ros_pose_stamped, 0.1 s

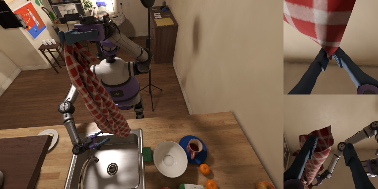R 573 -36 167, -30 92 26, -95 -31 0, 55. L 594 58 852, 92 -25 31, 26 96 0, 2. Camera 925 240 1004, -63 -1 -78, 6 100 -6
right_pose: {position: {x: 0.5728, y: -0.0357, z: 0.1674}, orientation: {x: -0.492, y: 0.357, z: 0.643, w: 0.466}}
right_gripper: {position: 0.0554}
left_pose: {position: {x: 0.5935, y: 0.0579, z: 0.8525}, orientation: {x: 0.079, y: 0.582, z: -0.108, w: 0.802}}
left_gripper: {position: 0.0021}

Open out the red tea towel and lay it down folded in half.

right_pose: {position: {x: 0.5667, y: -0.0104, z: 0.1697}, orientation: {x: -0.489, y: 0.348, z: 0.652, w: 0.464}}
left_pose: {position: {x: 0.5934, y: 0.0583, z: 0.8526}, orientation: {x: 0.078, y: 0.582, z: -0.108, w: 0.802}}
left_gripper: {position: 0.0000}
